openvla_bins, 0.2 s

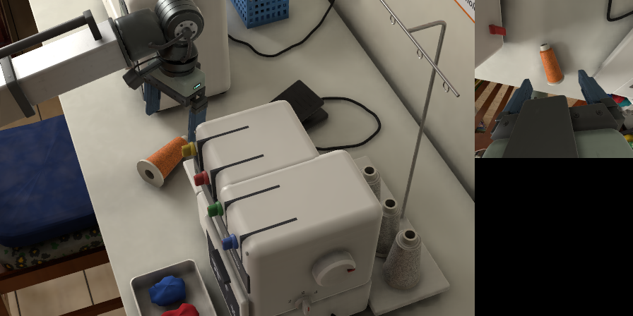R -114 -68 1369, -10 72 69, 76 50 -41, 94. Camera 1119, -3 -64 -76

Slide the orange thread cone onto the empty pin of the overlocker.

124 133 133 125 115 125 255
